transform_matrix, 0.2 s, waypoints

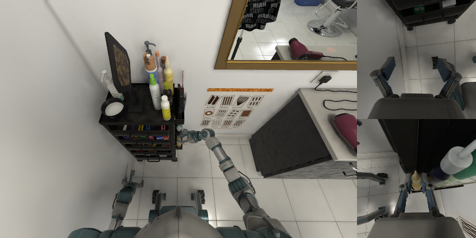R 555 -7 552, 12 75 -64, 99 -11 6, 22. L 308 291 444, 47 8 -88, -15 -98 -16, 96. Base. Head 0 60. Camera 187 1 1470, 50 0 -87, 0 -100 0
right matrix: 0.024 0.993 0.119 0.555 0.647 -0.106 0.755 -0.007 0.762 0.059 -0.645 0.552; gripper: 0.022
left matrix: 0.872 -0.149 0.467 0.308 -0.207 -0.975 0.077 0.291 0.444 -0.164 -0.881 0.444; gripper: 0.096
base: 0.000 0.000 0.000
head: -0.001 1.046

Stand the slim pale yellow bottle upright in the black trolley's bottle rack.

right matrix: 0.025 0.992 0.122 0.554 0.649 -0.109 0.753 -0.008 0.761 0.060 -0.646 0.537; gripper: 0.016
